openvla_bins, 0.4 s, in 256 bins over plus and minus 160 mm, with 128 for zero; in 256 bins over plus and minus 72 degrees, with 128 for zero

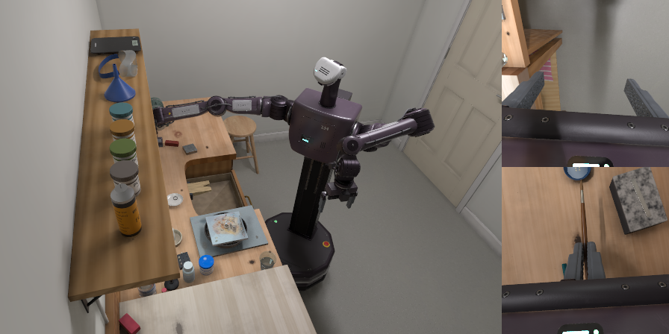R -506 -31 1828, 0 98 20, -97 5 -22, 5. L 331 157 1399, -7 75 66, 97 -11 22, 110. Camera 1277, 7 -75 -66

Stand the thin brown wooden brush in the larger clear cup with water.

137 129 118 141 138 139 10 128 128 128 128 128 128 255
